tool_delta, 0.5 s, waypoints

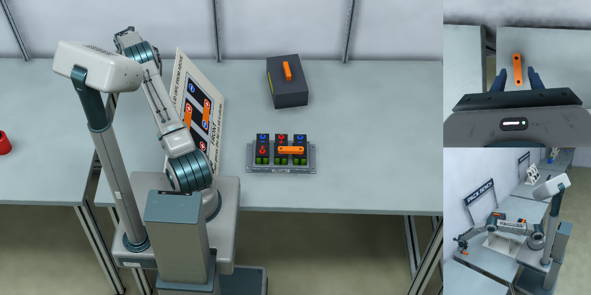R -422 1601 1669, -3 94 34, 100 0 7, 46. Base. Camera 1660, -4 79 62, 100 5 0

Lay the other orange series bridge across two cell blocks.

R487500538500500500492 B500500500
